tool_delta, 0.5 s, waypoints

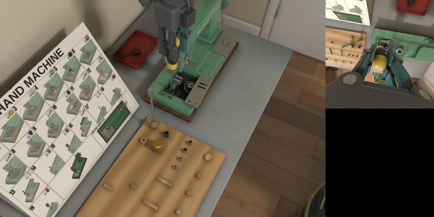R 21 610 613, -1 100 -2, 62 2 79, 28. Base. Camera 840, -1 82 57, 100 1 0

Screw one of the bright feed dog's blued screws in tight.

R500500495499500535472 B500500500
